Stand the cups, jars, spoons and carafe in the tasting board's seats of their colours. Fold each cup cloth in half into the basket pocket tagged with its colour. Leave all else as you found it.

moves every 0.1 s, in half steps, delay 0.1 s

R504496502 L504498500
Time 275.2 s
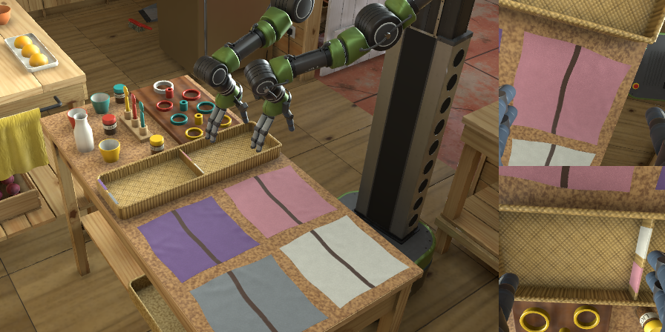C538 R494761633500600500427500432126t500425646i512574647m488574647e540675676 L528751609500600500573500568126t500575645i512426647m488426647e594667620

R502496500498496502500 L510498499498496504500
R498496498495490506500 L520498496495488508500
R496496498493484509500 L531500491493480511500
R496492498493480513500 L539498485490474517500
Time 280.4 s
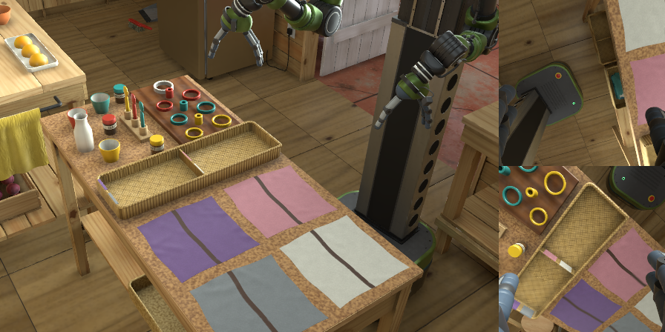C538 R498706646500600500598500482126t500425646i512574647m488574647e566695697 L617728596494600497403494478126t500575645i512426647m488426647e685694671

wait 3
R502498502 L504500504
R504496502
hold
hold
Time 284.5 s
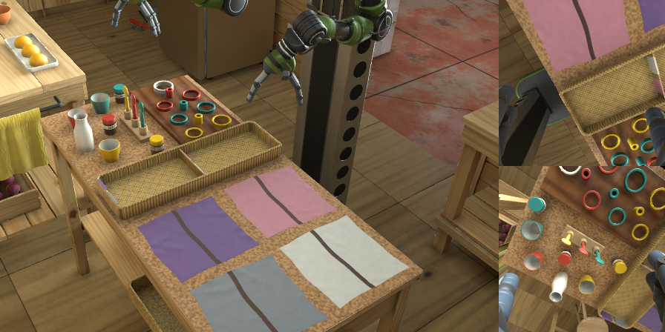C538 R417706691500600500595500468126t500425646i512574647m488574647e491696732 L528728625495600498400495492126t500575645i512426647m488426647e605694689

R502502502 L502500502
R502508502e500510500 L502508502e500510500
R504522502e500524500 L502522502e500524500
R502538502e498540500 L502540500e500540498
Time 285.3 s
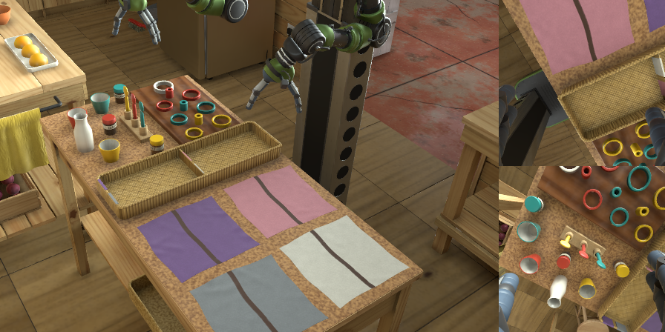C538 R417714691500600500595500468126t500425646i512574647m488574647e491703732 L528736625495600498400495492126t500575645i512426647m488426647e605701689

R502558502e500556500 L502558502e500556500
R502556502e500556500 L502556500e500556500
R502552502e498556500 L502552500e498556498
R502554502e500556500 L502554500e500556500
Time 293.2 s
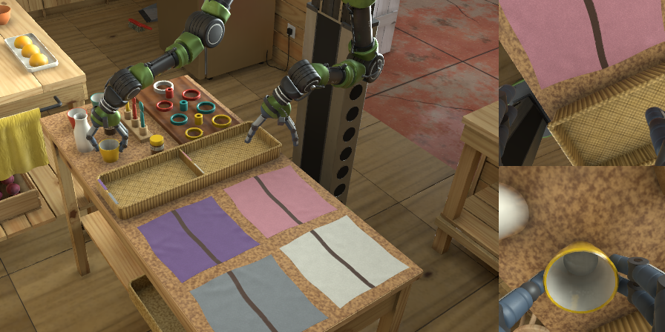C538 R398785636500600499599500517056t500462645i512534647m488535647e472711703 L528766625495600498400495492126t500575645i512426647m488426647e605732689

R504460500
R504454500
R504448500
R506446501
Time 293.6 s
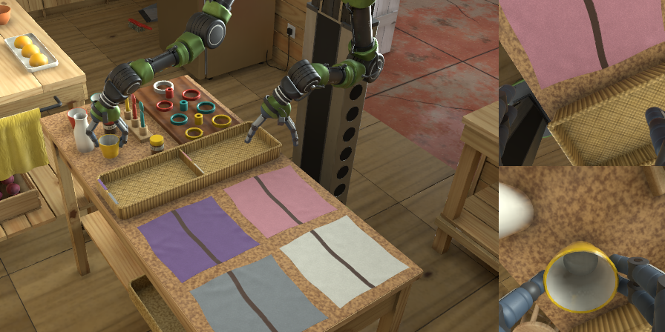C538 R398779636500600499599501517056t500462645i512534647m488535647e473712704 L528766625495600498400495492126t500575645i512426647m488426647e605732689

R508446501
R510448501
R518448504
R528448504
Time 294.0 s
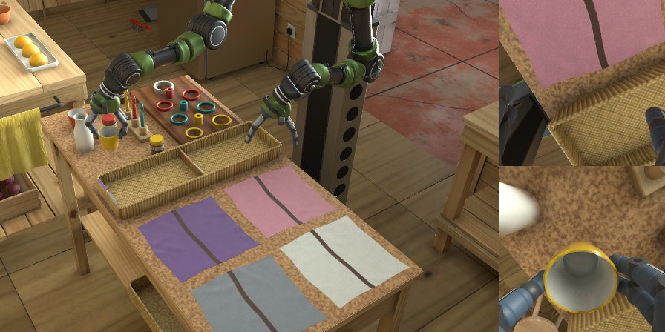C538 R399771636499600499599501517056t500462645i512534647m488535647e474714704 L528766625495600498400495492126t500575645i512426647m488426647e605732689

R543446508
R559446511
R575448517
R584452524
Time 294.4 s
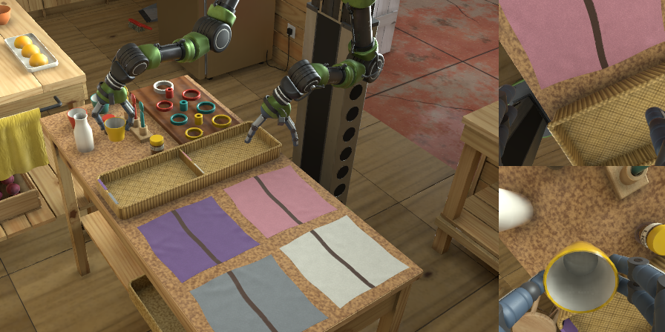C538 R406763637499600499599501517056t500462645i512534647m488535647e478717706 L528766625495600498400495492126t500575645i512426647m488426647e605732689

R588462528
R587474534
R583484538
R580492543
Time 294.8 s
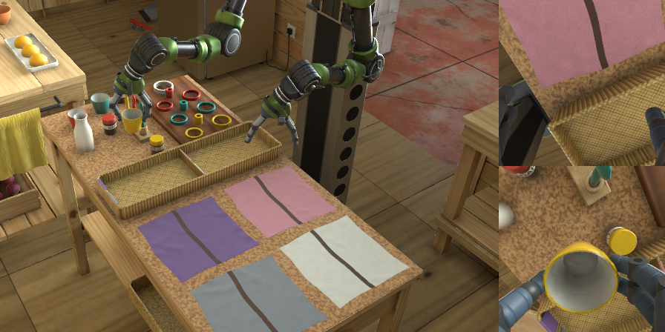C538 R420757641499600499599501517056t500462645i512534647m488535647e486724711 L528766625495600498400495492126t500575645i512426647m488426647e605732689

R578498545
R580500549
R583502556
R587502560
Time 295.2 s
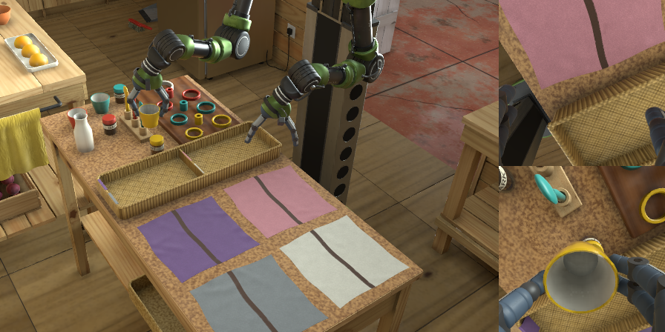C538 R432757648499600499599501517056t500462645i512534647m488535647e494730718 L528766625495600498400495492126t500575645i512426647m488426647e605732689

R589504562
R591504564
R589506562
R587508560
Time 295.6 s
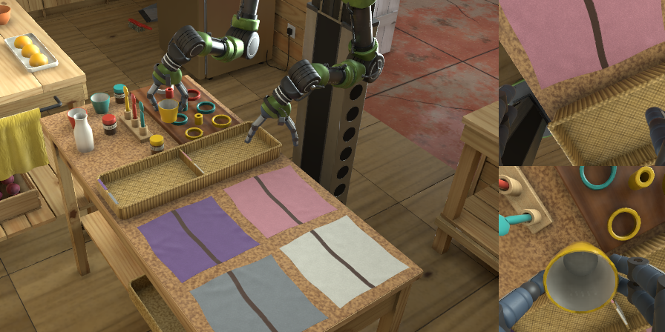C538 R447757657499600499599501517056t500462645i512534647m488535647e503735728 L528766625495600498400495492126t500575645i512426647m488426647e605732689

R585508558
R583506556
R579504555
R575504555
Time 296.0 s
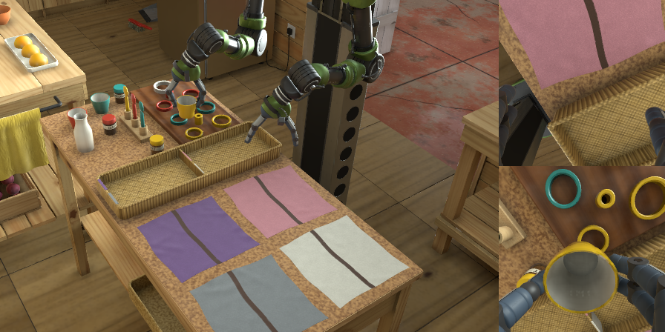C538 R460759666499600499599501517056t500462645i512534647m488535647e510738740 L528766625495600498400495492126t500575645i512426647m488426647e605732689

R573508555
R569514556
R567520558
R565522558
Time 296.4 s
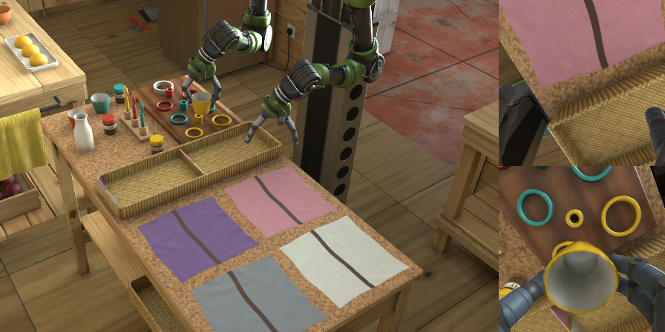C538 R472760674499600499599501517056t500462645i512534647m488535647e516739751 L528766625495600498400495492126t500575645i512426647m488426647e605732689

R561526556
R555528553
R546530544
R537530535
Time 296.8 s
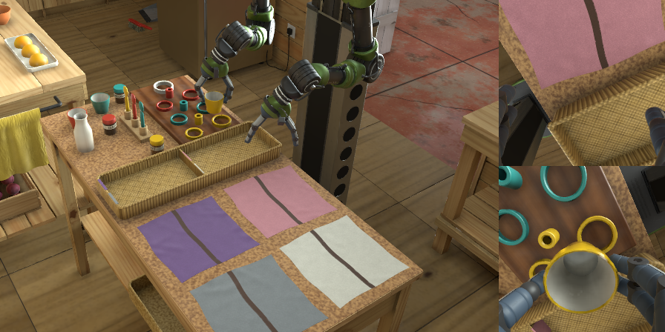C538 R482765683499600499599501517056t500462645i512534647m488535647e519739763 L528766625495600498400495492126t500575645i512426647m488426647e605732689

R526530524
R519532516
R513534511
R509534507
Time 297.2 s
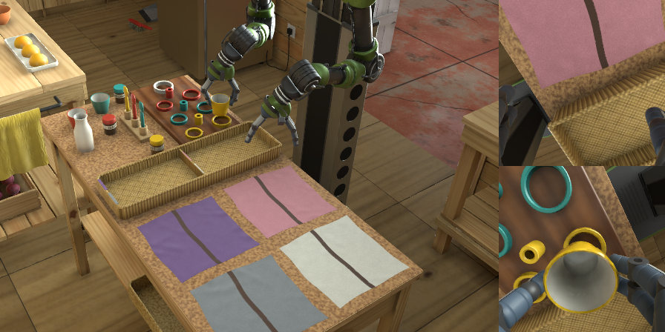C538 R486770687499600499599501517056t500462645i512534647m488535647e520737771 L528766625495600498400495492126t500575645i512426647m488426647e605732689

R507530507
R506524505
R504516502
hold
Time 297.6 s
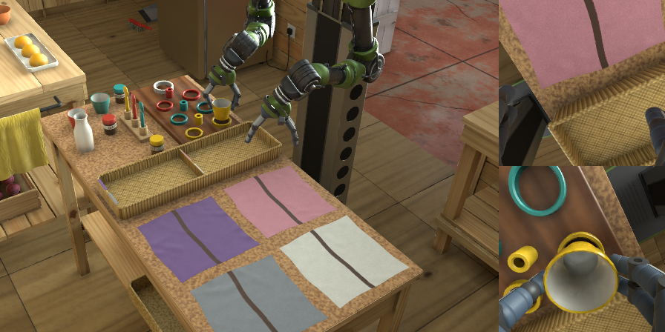C538 R487775688500600499599501517056t500462645i512534647m488535647e521737773 L528766625495600498400495492126t500575645i512426647m488426647e605732689

hold
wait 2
R500506502
R498512502
R498518502
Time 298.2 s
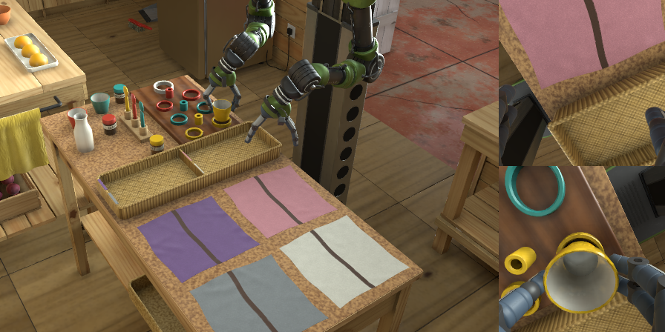C538 R487776687500600499599501517056t500462645i512534647m488535647e521737774 L528766625495600498400495492126t500575645i512426647m488426647e605732689

R498520500
R500518500
R500516500
R500512500
